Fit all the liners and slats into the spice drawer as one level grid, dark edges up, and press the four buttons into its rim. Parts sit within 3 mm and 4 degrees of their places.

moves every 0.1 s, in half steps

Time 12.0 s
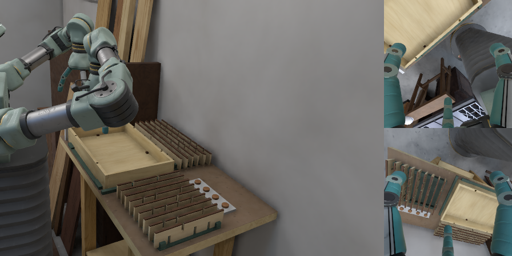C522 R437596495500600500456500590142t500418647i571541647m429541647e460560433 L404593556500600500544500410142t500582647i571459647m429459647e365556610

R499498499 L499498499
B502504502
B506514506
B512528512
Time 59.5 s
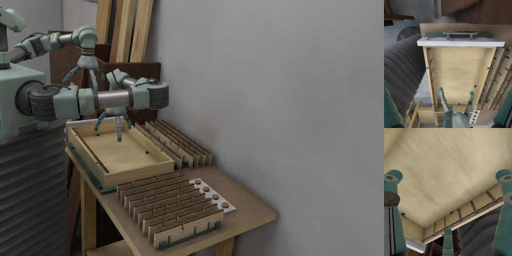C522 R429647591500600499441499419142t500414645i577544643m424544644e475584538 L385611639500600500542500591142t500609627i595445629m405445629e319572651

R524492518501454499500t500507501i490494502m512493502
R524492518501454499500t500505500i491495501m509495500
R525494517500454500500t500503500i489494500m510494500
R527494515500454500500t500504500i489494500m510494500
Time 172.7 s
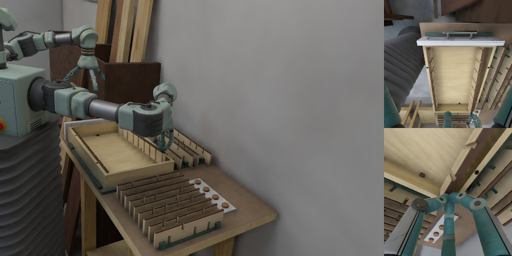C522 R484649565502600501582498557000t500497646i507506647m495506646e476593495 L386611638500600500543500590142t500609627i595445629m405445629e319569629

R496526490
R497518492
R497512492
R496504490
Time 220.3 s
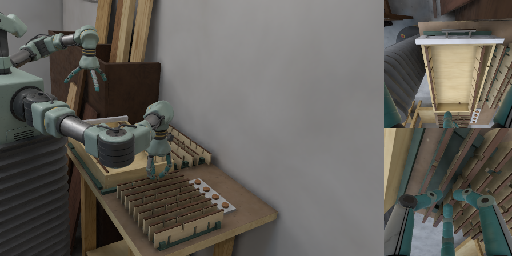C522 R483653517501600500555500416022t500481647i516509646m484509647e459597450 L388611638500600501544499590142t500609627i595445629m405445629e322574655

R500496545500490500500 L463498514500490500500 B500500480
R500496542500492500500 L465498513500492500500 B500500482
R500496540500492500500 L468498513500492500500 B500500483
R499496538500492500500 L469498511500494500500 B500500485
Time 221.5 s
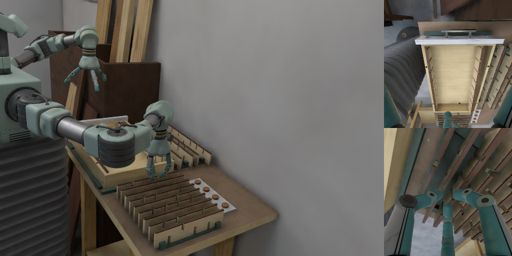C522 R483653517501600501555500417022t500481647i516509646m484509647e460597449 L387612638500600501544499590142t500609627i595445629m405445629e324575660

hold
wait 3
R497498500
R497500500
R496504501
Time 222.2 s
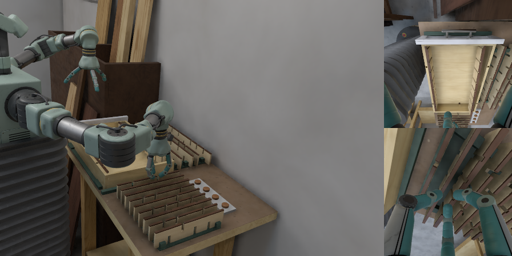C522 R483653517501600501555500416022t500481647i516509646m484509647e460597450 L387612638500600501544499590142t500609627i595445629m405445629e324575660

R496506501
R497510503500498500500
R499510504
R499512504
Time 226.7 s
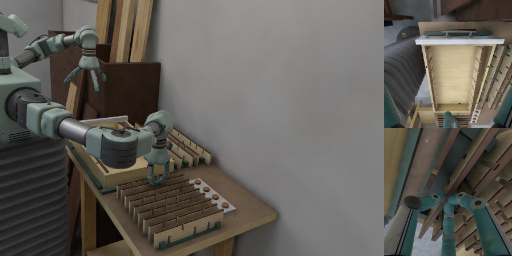C522 R483662518500600500556500417002t500487646i506505644m496505646e461599451 L387612638500600501544499590142t500609627i595445629m405445629e324575660

R499480499
R499476499
R499474499
R497476500
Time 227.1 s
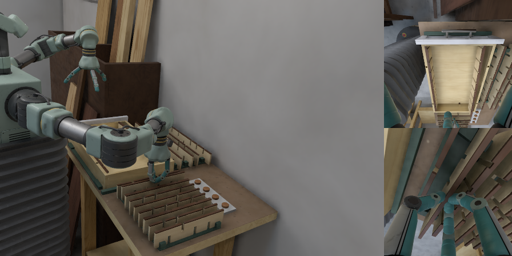C522 R483659518500600500556500417002t500487646i506505644m496505646e461598451 L387612638500600501544499590142t500609627i595445629m405445629e324575660

R496478499
R497482500
R497484500
hold
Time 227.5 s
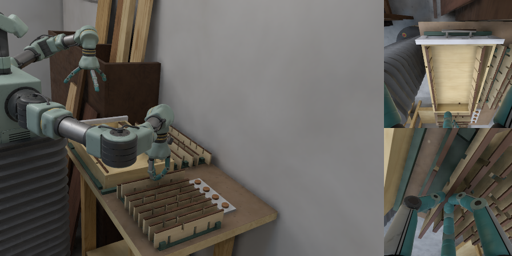C522 R483656518500600500556500417002t500487646i506505644m496505646e461598451 L387612638500600501544499590142t500609627i595445629m405445629e324575660

hold
hold
R494488500e501486504
R494476500
R494458500
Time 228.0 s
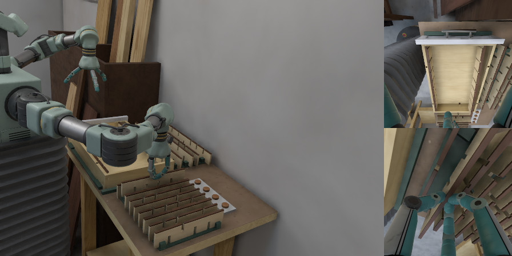C522 R483655518500600500556500417002t500487646i506505644m496505646e461596451 L387612638500600501544500590142t500609627i595445629m405445629e324575661

R496448499
R496434499
R499426504
R500426520
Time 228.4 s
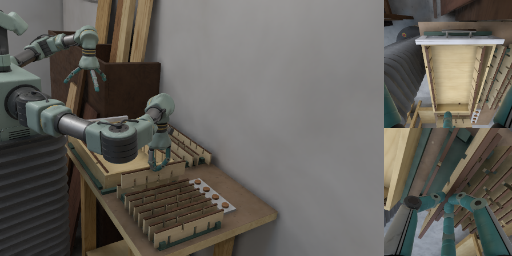C522 R483645518500600500556500417002t500487646i506505644m496505646e461594451 L387612638500600501544499590142t500609627i595445629m405445629e324575661

R500436540
R500448559500502500500
R500458571
R500464576499504499500
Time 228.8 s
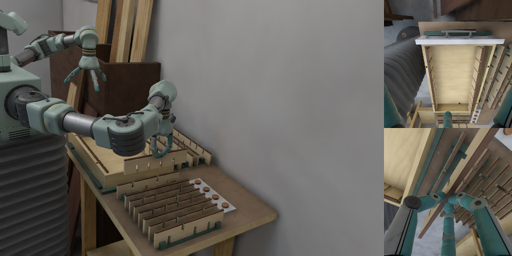C522 R483636527500600500556500417002t500487646i506505644m496505646e465592460 L387612638500600501544499590142t500609627i595445629m405445629e324575661

R497468579
R497476579
R497484576
R502496575
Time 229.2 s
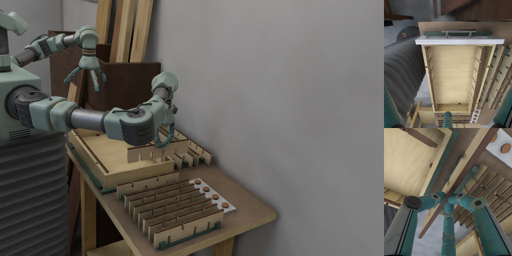C522 R484632538500600499555499416002t500487646i506505644m496505646e470589473 L387612638500600501544499590142t500609627i595445629m405445629e324575661

R503502576
R502504572
R499502564
R497498548
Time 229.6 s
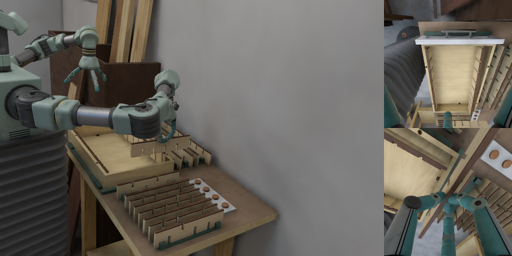C522 R485633552500600499555499416002t500487646i506505644m496505646e473589484 L387612638500600501544499590142t500609627i595445629m405445629e324575661

R496498535
R497498520501502499500
hold
hold
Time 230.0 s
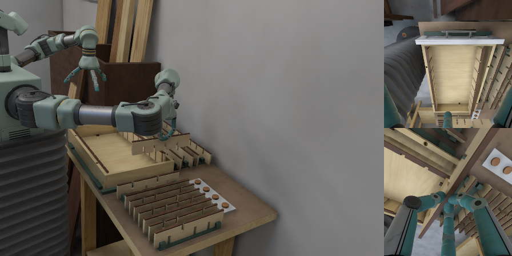C522 R485633557500600500554499416002t500487646i506505644m496505646e474589489 L387612638500600501544499590142t500609627i595445629m405445629e324575661

R497496500
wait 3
R496498501499500499500
R496502501
R496504504497500497500
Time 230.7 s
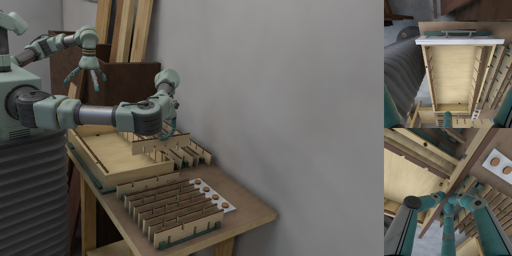C522 R485634557501600499554499416002t500487646i506505644m496505646e474589489 L387612638500600501544499590142t500609627i595445629m405445629e324575661

R493506504497500497500
R492504506496500496500
R490504504
R493504504496498496500
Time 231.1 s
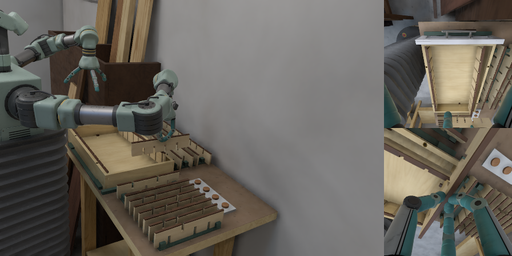C522 R484635558503600497554496416002t500487646i506505644m496505646e474589491 L387612638500600501544499590142t500609627i595445629m405445629e324575661

hold
R496502501
hold
hold
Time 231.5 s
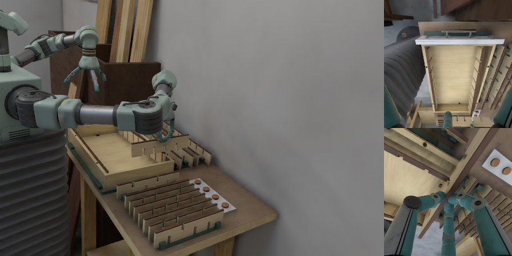C522 R484636559504600496555495416002t500487646i506505644m496505646e474589492 L387612638500600501544499590142t500609627i595445629m405445629e324575661

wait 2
R497498500
R499500499500502500500
R499502499
R497504497500502497500
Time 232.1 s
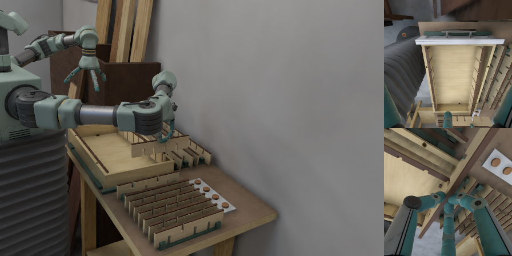C522 R484637559504600496554495416002t500487646i506505644m496505646e474589492 L387612638500600501544499590142t500609627i595445629m405445629e324575661

R497504497
R496506496
R497506497
R496508499
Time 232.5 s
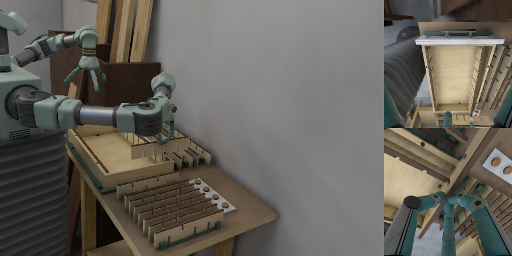C522 R484638558505600496554494416002t500487646i506505644m496505646e474590491 L387612638500600501544499590142t500609627i595445629m405445629e324575661

R497506500
R499506501
R500506500
R499508499
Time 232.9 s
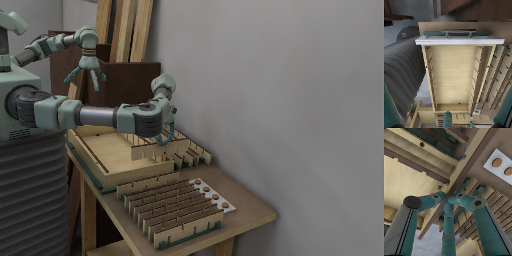C522 R484640558505600496554494416002t500487646i505505644m496505646e474591491 L387612638500600501544499590142t500609627i595445629m405445629e324575661

R499508499
R500508497
R499508499
R499508499
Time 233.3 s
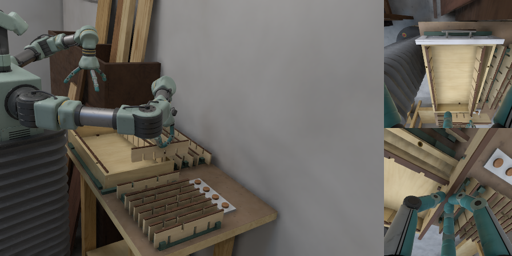C522 R484642558505600496554494416002t500487646i505505644m496505646e474592491 L387612638500600501544499590142t500609627i595445629m405445629e324575661

R499508499
R499506499
R499506499
R497506500
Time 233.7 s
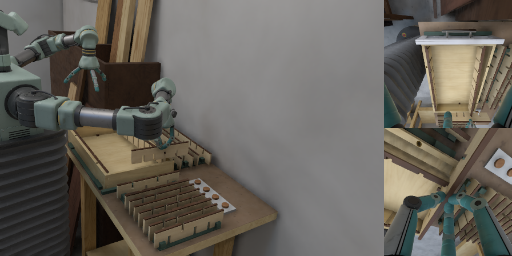C522 R484643558505600496554494416002t500487646i505505644m496505646e474593490 L387612638500600501544499590142t500609627i595445629m405445629e324575661

R496504499
R497502497
hold
hold
hold
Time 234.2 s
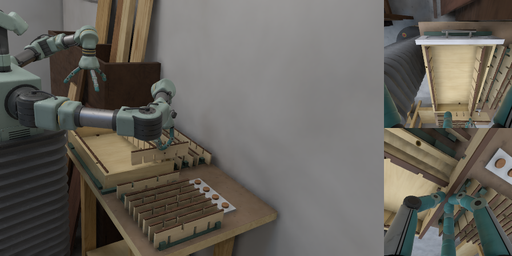C522 R484644558505600496554494416002t500487646i506505644m496505646e474594490 L387612638500600501544499590142t500609627i595445629m405445629e324575661

Rt500514493i486491490m515490489
Rt500499500i499500500m501500500
Rt500499500i501501500m499501500
Rt500498500i502501500m498501500
Rt500497499i503501499m497501499
R497498500t500495499i505502500m492503499
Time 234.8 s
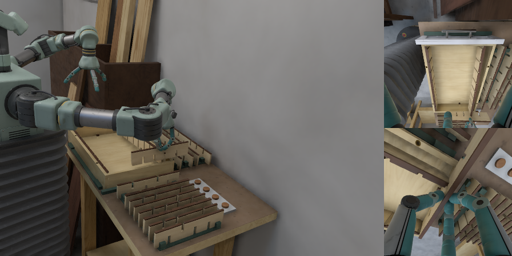C522 R484644558505600496554494416008t500483647i508507645m493506646e474594490 L387612638500600501544499590142t500609627i595445629m405445629e324575661

Rt500495500i506502501m492503500
Rt500498501i506502502
Rt500502500m496501501
Rt500502500
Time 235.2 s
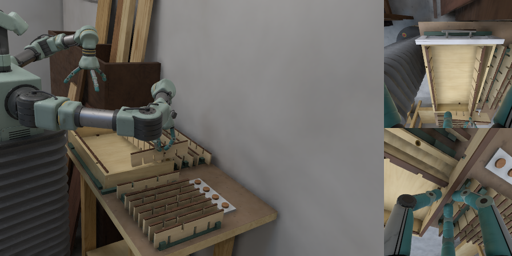C522 R484644558505600496554494416020t500481646i515509646m485509646e474594490 L387612638500600501544499590142t500609627i595445629m405445629e324575661

hold
hold
Ri501500500
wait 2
R497494500
R496490501
R494484503
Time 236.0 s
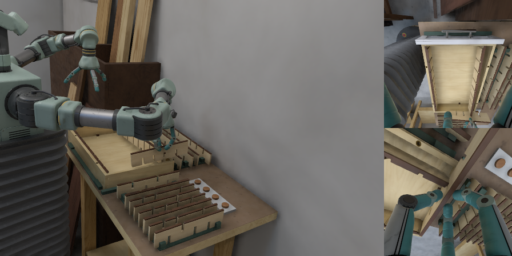C522 R484644558505600496554494416021t500481646i516509646m485509646e474593490 L387612638500600501544499590142t500609627i595445629m405445629e324575661

R493476501
R492472500
R493470499
R494476500
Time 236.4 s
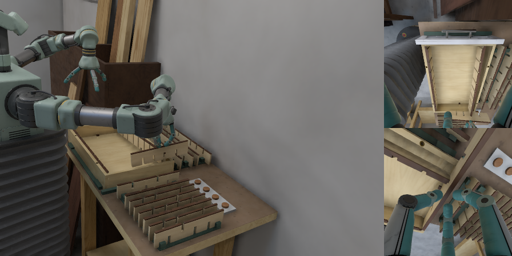C522 R484640558505600496554494416021t500481646i516509646m485509646e474591491 L387612638500600501544499590142t500609627i595445629m405445629e324575661

R497482500
R497490500
hold
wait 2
R492496494t500505500i496498500m504498500
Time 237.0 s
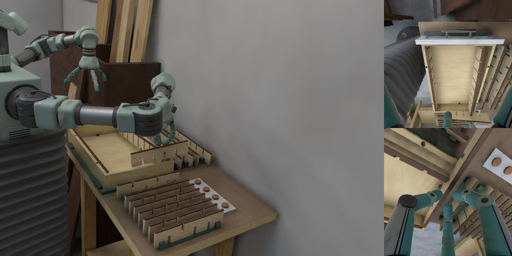C522 R484638558505600496554494416021t500481646i516509646m485509646e474590491 L387612638500600501544499590142t500609627i595445629m405445629e324575661

R484496490
R473496482t500505500i496498500m504498500
R463496477t500505500i496498500m504497500
R453496473t500505500i496498500m504497500
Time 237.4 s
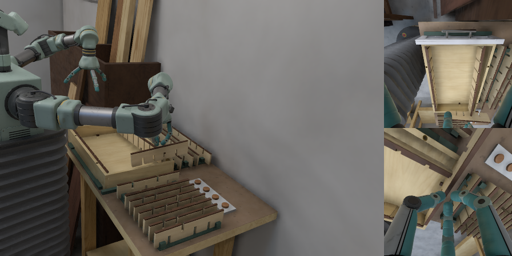C522 R481638556505600496554494416012t500486646i512507646m488507646e474590488 L387612638500600501544499590142t500609627i595445629m405445629e324575661

R446494469499500501500t500505500i496498500m504497500
R443494466t500505500i496498500m504498500
R442494465t500505500i496498500m505498500
R442496465t500504500i496497500m505498500
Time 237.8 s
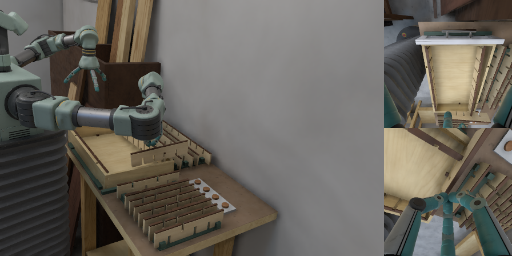C522 R471638551505600496554494416001t500493647i508505647m493505647e473591484 L387612638500600501544499590142t500609627i595445629m405445629e324575661

R443496466497500500500t500504498i495497497m505497497
R446498469t500513493i484491490m516490489
R453498473t500522486i474485479m526484479
R462498479t500527481i468481471m532481471
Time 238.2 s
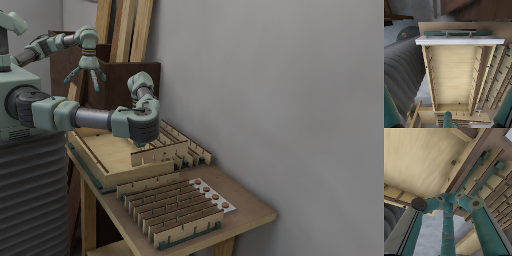C522 R463638545505600494554493416000t500494647i506504646m494504647e473591480 L387612638500600501544499590142t500609627i595445629m405445629e324575661

R472498483
hold
R492498494
hold
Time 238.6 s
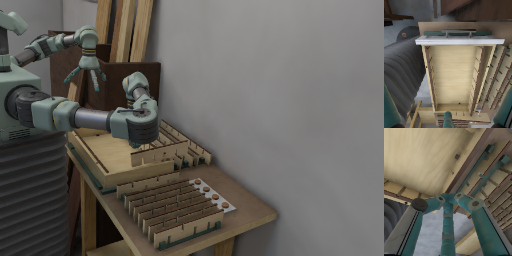C522 R459638543505600494554493416000t500495646i505504646m495504646e472591479 L387612638500600501544499590142t500609627i595445629m405445629e324575661

hold
R496500499
R494502500501500499500
R493504499501498496500
R493506499
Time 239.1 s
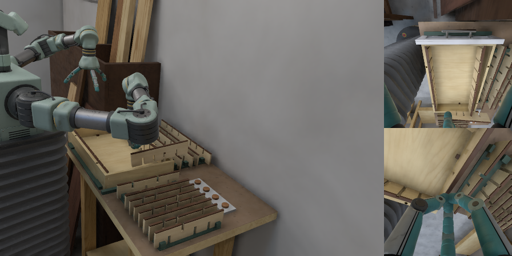C522 R459638543505600495554493416000t500495646i505504646m495504646e472592479 L387612638500600501544499590142t500609627i595445629m405445629e324575661

R492508497501498496500
R492510497503498494500
R492508497
R493508499503500494500
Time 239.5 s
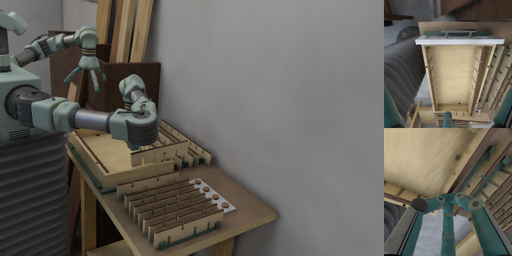C522 R458640543508600496555492417000t500495646i505504646m495504646e472593478 L387612638500600501544499590142t500609627i595445629m405445629e324575661

R494506500
R497504500
R497500500501498499500
hold
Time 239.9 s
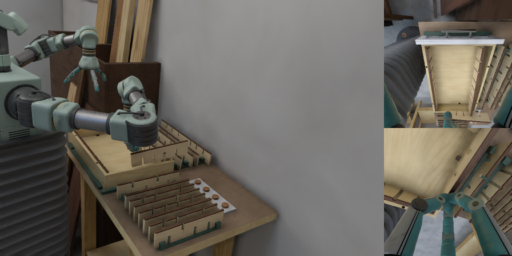C522 R458642543510599497554492417000t500495646i505504646m495504646e472593478 L387612638500600501544499590142t500609627i595445629m405445629e324575661

hold
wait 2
R499498499
R497500497
R497502497
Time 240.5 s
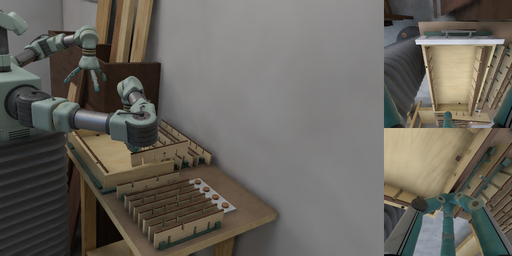C522 R458642543510599497555492417000t500495646i505504646m495504646e472593478 L387612638500600501544499590142t500609627i595445629m405445629e324575661

R496502499501500499500
R497504497
R497504497
R497504497500500497500
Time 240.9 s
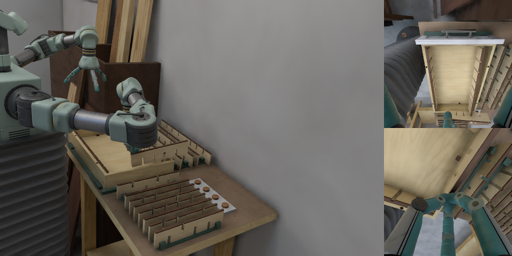C522 R458643543510599498555492417000t500495646i505504646m495504646e472594477 L387612638500600501544499590142t500609627i595445629m405445629e324575661

R496504499
R496504499
R496504499501500499500
R497506497
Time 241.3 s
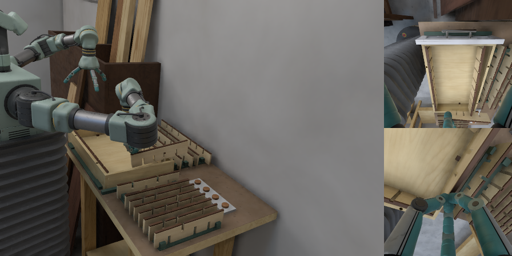C522 R458643542512599498555492417000t500495646i505504646m495504646e472594477 L387611638500600501544499590142t500609627i595445629m405445629e324575661

R497508497503500497500i469482472
R497510497
R496512499
R496514499
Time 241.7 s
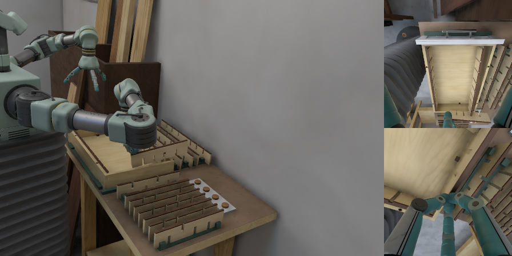C522 R458643542513599499555492417000t500495646i505504646m496504646e472594476 L387611638500600501544499590142t500609627i595445629m405445629e324575661

R494518497500500500500
R496520496501500499500
hold
R497524494
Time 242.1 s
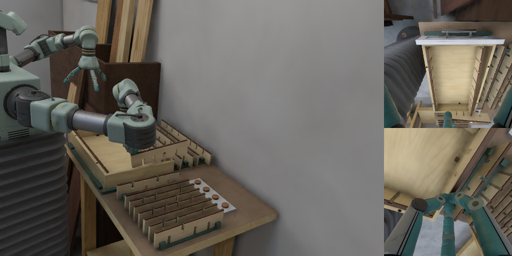C522 R457643542515599501555492417000t500495646i506504646m496504646e472595476 L387611638500600501544499590142t500609627i595445629m405445629e324575661

R496526496
R496528496500500500500i469482472
R494530497
R500498500
